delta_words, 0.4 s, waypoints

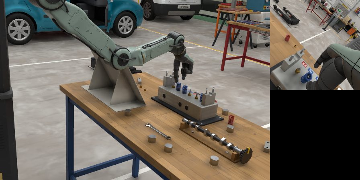R 284 534 1663, 0 100 0, 64 0 77, 30, tips 19 22 149, 19 89 150, 8 52 89, -13 48 80. Base. Camera 1549, 2 35 94, 100 -7 0

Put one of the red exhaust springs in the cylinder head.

R up 18 away 1 tipaway 0t500500500i500499500m499500501r500500500 B500500500
